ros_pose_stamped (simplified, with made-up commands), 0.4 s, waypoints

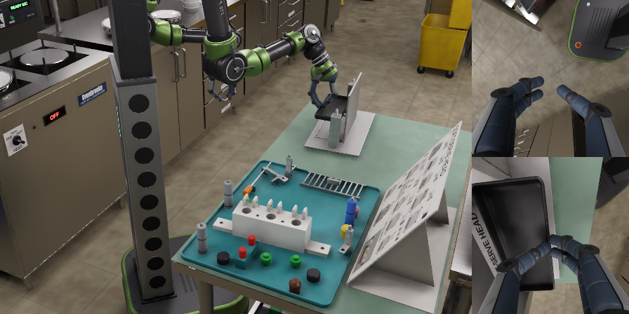R 504 -111 995, 0 -2 -100, -77 64 -1, 0, tips 0 -9 144, 12 6 146, -12 6 146. L 250 227 910, 19 1 -98, -98 -4 -19, 20, tips 0 19 145, 12 -18 147, -12 -18 147. Base. Camera -266 -1610 1772, 25 82 -51, 96 -29 0
right_pose: {position: {x: 0.5039, y: -0.1111, z: 0.9953}, orientation: {x: 0.422, y: -0.906, z: 0.009, w: 0.004}}
right_gripper: {position: 0.0000}
right_thumb: {thumb_x: 0.0000, thumb_y: -0.0085, thumb_z: 0.1439}
right_index: {index_x: 0.0115, index_y: 0.0058, index_z: 0.1457}
right_middle: {middle_x: -0.0115, middle_y: 0.0058, middle_z: 0.1457}
left_pose: {position: {x: 0.2498, y: 0.2274, z: 0.9105}, orientation: {x: -0.718, y: 0.689, z: -0.067, w: 0.071}}
left_gripper: {position: 0.0203}
left_thumb: {thumb_x: 0.0000, thumb_y: 0.0190, thumb_z: 0.1453}
left_index: {index_x: 0.0115, index_y: -0.0184, index_z: 0.1470}
left_middle: {middle_x: -0.0115, middle_y: -0.0184, middle_z: 0.1470}
base: {forward: 0.0000, left: 0.0000, turn_left: 0.000}

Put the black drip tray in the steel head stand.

right_pose: {position: {x: 0.5161, y: -0.1163, z: 0.9554}, orientation: {x: 0.426, y: -0.904, z: 0.007, w: 0.002}}
right_gripper: {position: 0.0008}
right_thumb: {thumb_x: 0.0000, thumb_y: 0.0086, thumb_z: 0.1349}
right_index: {index_x: 0.0115, index_y: -0.0091, index_z: 0.1386}
right_middle: {middle_x: -0.0115, middle_y: -0.0092, middle_z: 0.1386}
left_pose: {position: {x: 0.2488, y: 0.2272, z: 0.9107}, orientation: {x: -0.718, y: 0.689, z: -0.067, w: 0.071}}
left_gripper: {position: 0.0208}
left_thumb: {thumb_x: 0.0000, thumb_y: 0.0192, thumb_z: 0.1453}
left_index: {index_x: 0.0115, index_y: -0.0183, index_z: 0.1470}
left_middle: {middle_x: -0.0115, middle_y: -0.0183, middle_z: 0.1470}
base: {forward: 0.0001, left: 0.0002, turn_left: 0.000}
